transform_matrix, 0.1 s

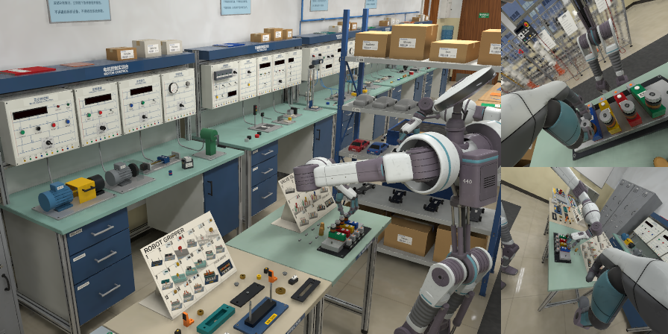R 598 -401 384, 0 0 -100, 17 99 0, 22, tips 24 29 133, 25 88 135, 9 54 92. L 556 69 113, 0 -1 -100, 85 52 0, 13, tips 26 -40 153, 35 -75 155, 8 -72 153. Base. Camera -1104 1653 1169, 81 -49 -34, -52 -86 0
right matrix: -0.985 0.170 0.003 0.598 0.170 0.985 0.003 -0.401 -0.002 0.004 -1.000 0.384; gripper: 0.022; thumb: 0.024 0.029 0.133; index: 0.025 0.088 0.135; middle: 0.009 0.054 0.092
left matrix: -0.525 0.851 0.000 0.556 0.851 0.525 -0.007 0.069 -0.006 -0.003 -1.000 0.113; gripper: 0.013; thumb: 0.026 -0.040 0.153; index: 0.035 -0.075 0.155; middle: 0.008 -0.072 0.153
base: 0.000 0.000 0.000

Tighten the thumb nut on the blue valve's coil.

right matrix: -0.985 0.170 0.003 0.598 0.170 0.985 0.004 -0.401 -0.002 0.004 -1.000 0.384; thumb: 0.025 0.029 0.133
left matrix: -0.488 0.873 0.003 0.555 0.873 0.488 -0.002 0.068 -0.003 0.002 -1.000 0.113; gripper: 0.000; thumb: 0.021 -0.062 0.145; index: 0.032 -0.061 0.150; middle: 0.008 -0.066 0.151
